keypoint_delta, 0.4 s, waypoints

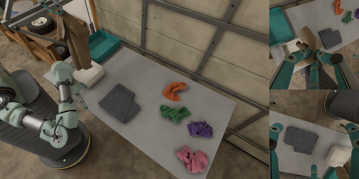R -324 742 445, 0 100 0, -66 0 75, 142, tips 0 -82 147, 71 41 147, -71 41 147. L -437 480 884, 48 87 7, 78 -39 -49, 4, tips 0 7 147, 9 -7 148, -9 -5 148. Base. Camera 1959, 0 83 56, 100 0 0

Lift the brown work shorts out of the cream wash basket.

R500500500500500500500501500 L501499500535483476462519522t500466473i460525458m541523457
